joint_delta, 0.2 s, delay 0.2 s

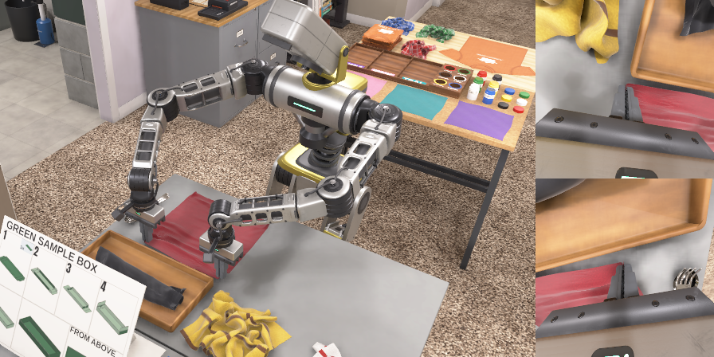R joints 76 38 -93 72 -97 75 -150, 528 -248 840, 0 0 -100, 8 -100 0, 2. L joints 77 7 -97 63 82 -77 62, 506 14 841, 0 0 -100, 7 -100 0, 3. Torso joints 433. Base. Camera 1328 688 1952, -67 -44 -59, -58 81 5

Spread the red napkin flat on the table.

R499497499495498499499498 L498495502486503498491503 B500500500
